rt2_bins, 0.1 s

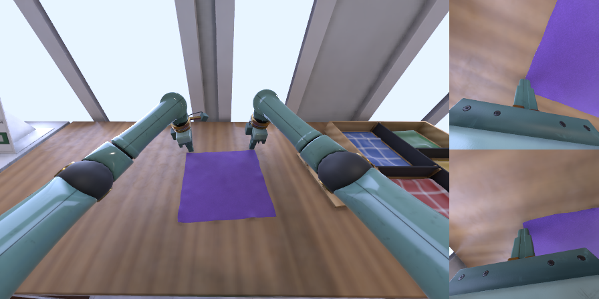R 708 -116 28, 12 8 -99, -99 -3 -12, 0. L 690 141 30, 14 -7 -99, -97 -20 -13, 0. Base. Head 0 42. Camera 219 0 449, 74 0 -67, 0 -100 0

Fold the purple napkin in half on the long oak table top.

0 128 128 128 128 128 128 255 128 128 128 129 128 128 255 128 128 128 128 128
